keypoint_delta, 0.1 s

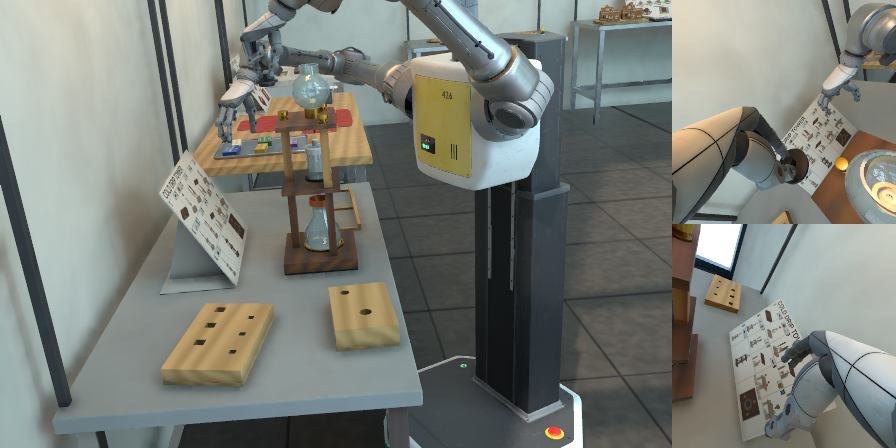R -299 411 1871, 0 100 0, -64 0 -77, 89, tips 10 -1 133, 26 104 135, 7 104 135, -11 44 71. L -185 218 1624, -2 100 1, 95 2 -32, 3, tips 16 -36 134, 17 -62 136, 7 -48 68, -11 -46 60. Base. Camera 727, -3 35 94, 100 7 0

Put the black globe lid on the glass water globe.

R500500500503500503497500496t500500500i500500500m500500500r500500500 L533459525498500502508500502t501486496i502515495m500500501r500500500 B500500500
